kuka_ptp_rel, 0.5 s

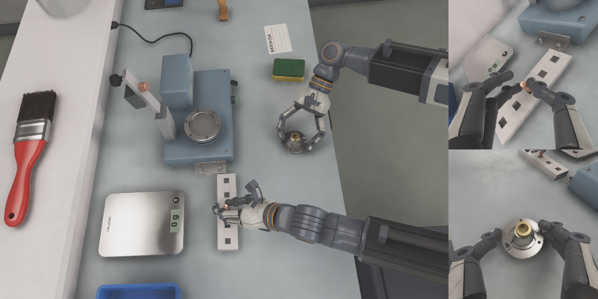R joints 38 75 101 51 -82 -19, 559 -323 21, 44 63 -63, 85 -52 8, 63, tips 0 -44 146, 12 32 146, -12 40 147. L joints -22 78 154 12 -25 44, 748 -133 52, 72 -38 -58, -67 -61 -43, 12, tips 0 13 145, 12 -23 146, -12 -8 147. Torso joints 681. Camera 672 145 889, 8 -46 -88, -99 2 -10

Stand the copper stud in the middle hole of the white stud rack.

R: GRIP(47.6)
L: PTP_REL {A1 -0.02, A2 -0.76, A3 0.7, A4 0.32, A5 0.75, A6 -0.35}
L: GRIP(0.0)
